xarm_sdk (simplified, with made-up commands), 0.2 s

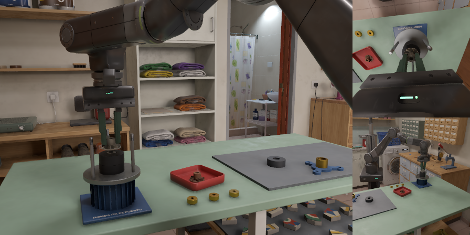R 504 511 165, 0 0 -100, -35 94 0, 20. Camera -165 350 318, 99 1 -16, 1 -100 -1
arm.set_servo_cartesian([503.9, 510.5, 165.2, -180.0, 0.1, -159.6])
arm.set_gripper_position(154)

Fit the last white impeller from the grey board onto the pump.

arm.set_servo_cartesian([502.9, 510.6, 162.1, -179.9, 0.3, -159.6])
arm.set_gripper_position(112)
